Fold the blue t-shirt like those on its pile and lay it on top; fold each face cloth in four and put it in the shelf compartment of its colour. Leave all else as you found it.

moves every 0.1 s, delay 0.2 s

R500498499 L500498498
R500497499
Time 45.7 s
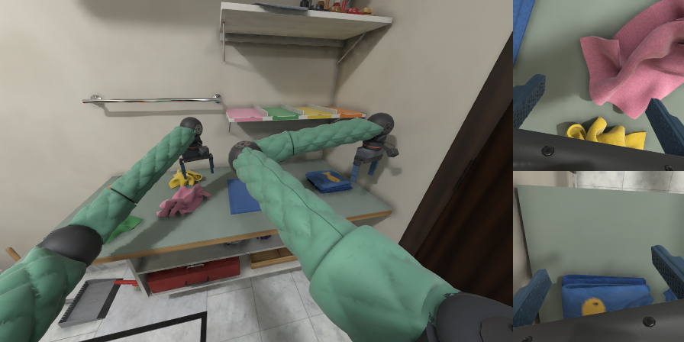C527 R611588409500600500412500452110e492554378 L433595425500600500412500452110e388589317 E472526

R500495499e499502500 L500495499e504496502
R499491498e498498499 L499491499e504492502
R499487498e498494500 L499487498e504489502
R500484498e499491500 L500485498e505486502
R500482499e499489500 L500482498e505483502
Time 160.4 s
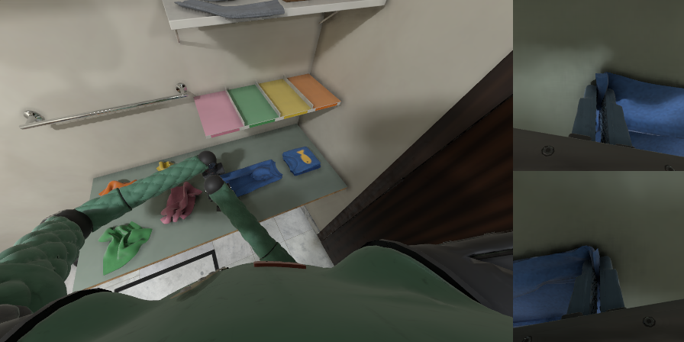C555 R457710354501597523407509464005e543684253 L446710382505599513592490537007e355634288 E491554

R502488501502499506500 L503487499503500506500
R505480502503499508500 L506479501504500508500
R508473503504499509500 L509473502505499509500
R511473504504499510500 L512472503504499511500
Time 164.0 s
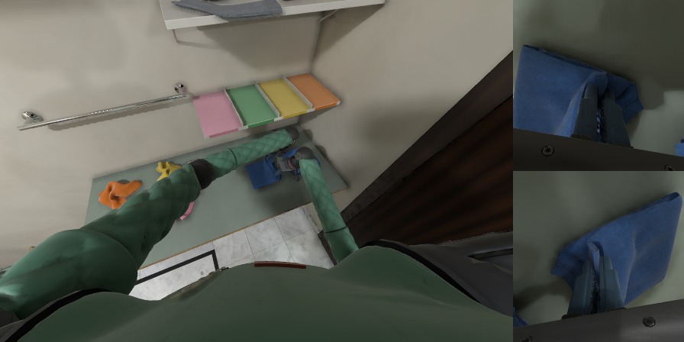C555 R529703385450586506419456461005e591680262 L518702412454589498582543538005e447629334 E491554

L501500499
R499499499
hold
hold
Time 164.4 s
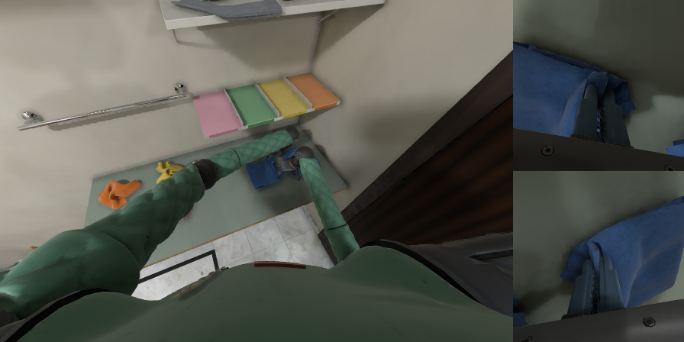C555 R530704385451587504419456462005e592680263 L519704413455589496582543537005e450629334 E491554

hold
R498498499 L499498499
R497498499e494501505 L498498499
hold
hold
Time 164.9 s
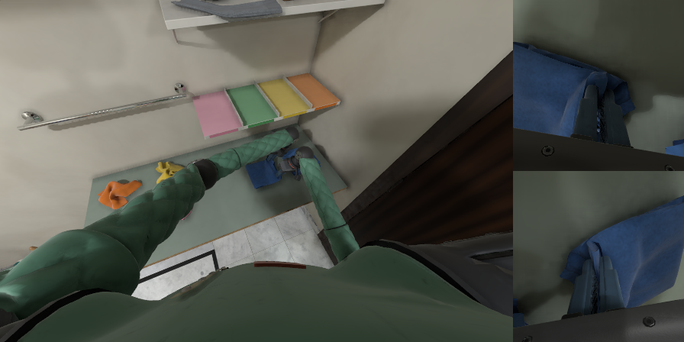C555 R529704385451587504419456462005e592680263 L519704413455589496582543537005e450629334 E491554

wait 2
R500499499500500500515 L499498499500500500515
L499498499
R499498499
hold
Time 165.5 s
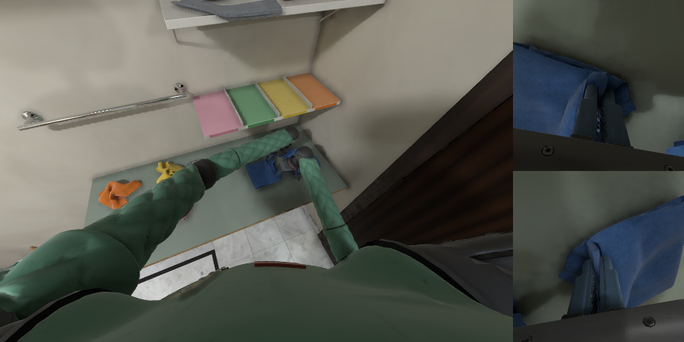C555 R529704385451587504419456462009e591680263 L518703413455589496582543537010e449629334 E491554

hold
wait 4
R509495503502500498500 L507495501501500498500
R517491505504501496500 L515491504503501496500
R518485503507502494500 L517485503507502494500
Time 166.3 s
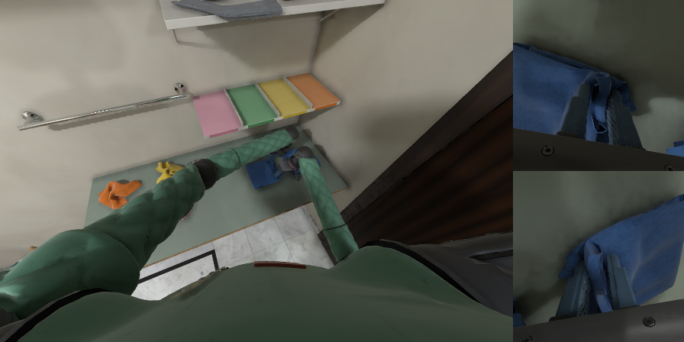C555 R530704386451587505418457462020e592680263 L519703413455589496583543537020e450628334 E491554

R513482498510503493500 L512481499511502492500
R507481494511503492500 L504481494513500491500
R503484490509503493500 L497484491512497492500
R499486489507502494500 L484487487510493492500
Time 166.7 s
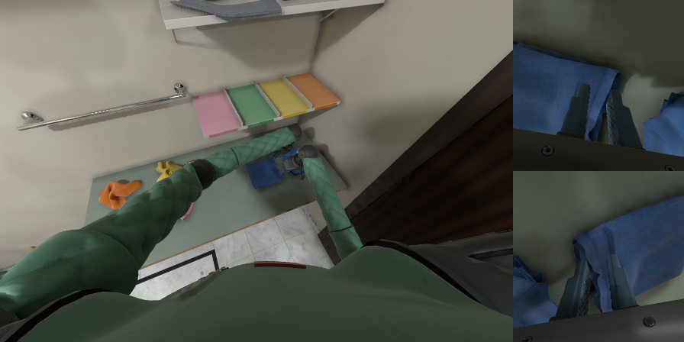C555 R536698386460590517414470460020e596679260 L524697414465593510587529540020e443630333 E491554

R495490487505501494500 L471490483509491492500
R491491487504501494500 L460492480509490492500
R489493487503502495500 L456494477509490492500
R488495489503501495500 L456494477508489492500
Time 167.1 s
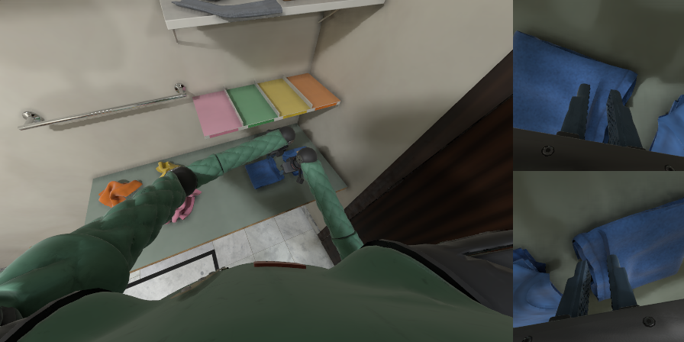C555 R536694382468591525411479460020e598679256 L517693409473594519585514551020e430635329 E491554

R487497492502501496500 L461495478506488492500
R488498495501501497500e489502504 L463495479504487494500
R487499496500500497500e488503506 L463496480503486495500
R486499496500500497500 L464496480503486494500
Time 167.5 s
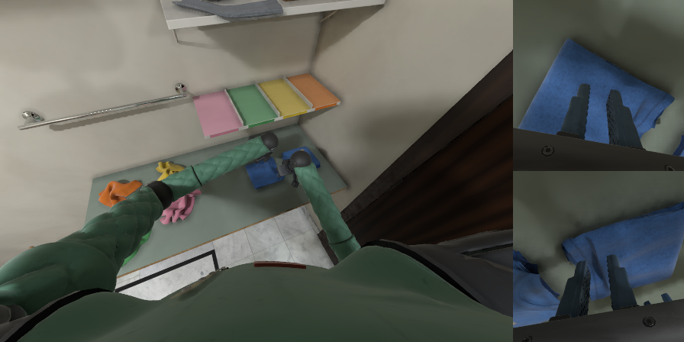C555 R531692379474592529409487461020e598680254 L501691400480595525576499565020e408642319 E491554

R485499495500500497500 L463495480503486494500
R485499495500501497500 L464495480503486494500
R485498497499501497500 L464496479503485495500
R485499498499500497500 L464497480503486495500
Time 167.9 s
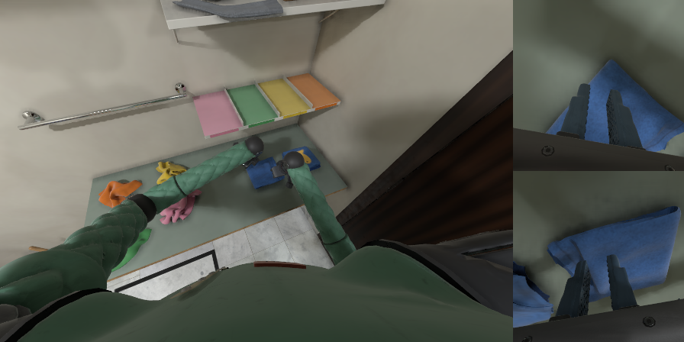C555 R525692377479593529408491462020e593681255 L484689391483595526559488580020e391647304 E491554

R485499498500500497500 L463497480503486494500
R485500497500500496500 L463497479503486494500
R485499498500501497500 L464495479503486494500e475507466
R485499499500501497500 L464495479503485494500
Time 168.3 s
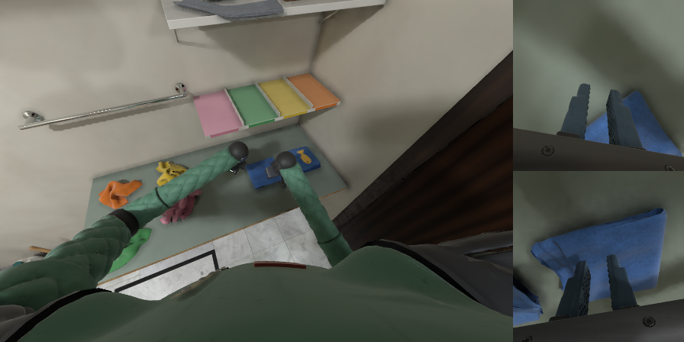C555 R519692376483594529408495462020e589682258 L469688382486595527540480590020e378650291 E491554

R486500499500500497500 L464496479503485495500
R487500500499500497500 L464495479503486495500
R487500501499500497500 L466494479501487495500
R486500502499500497500 L465493478500487496500
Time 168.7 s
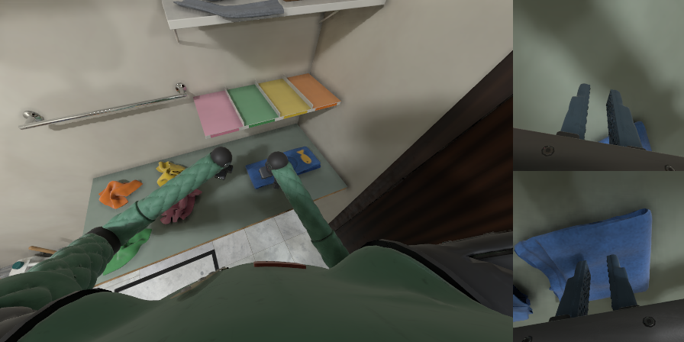C555 R514693377487595529407499463020e586682260 L456687375488595528521475594020e371652280 E491554

R486502502499500497500 L466492477499488496500
R486503504499501497500 L466491475498488496500
R486504506498501497500 L466490474498488496500
R485506507498500498500 L467490474498487497500
